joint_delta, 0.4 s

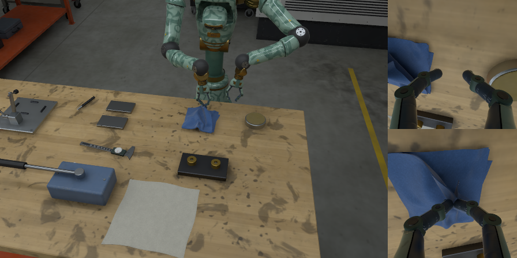R joints 26 9 -44 93 22 -91 -43, 370 5 943, 18 13 -97, 1 99 14, 0, tips 0 -4 95, 0 6 95. L joints 56 51 -90 116 49 -63 -16, 325 124 959, 19 -15 -97, -2 99 -16, 20, tips 0 16 96, 0 -15 96. Torso joints 547. Camera 1512 157 1829, -73 -13 -67, -17 99 0

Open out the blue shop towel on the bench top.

R495548572498597561433500t500511494i500483491 L509391479447482447541498t500499501i500501500 T501
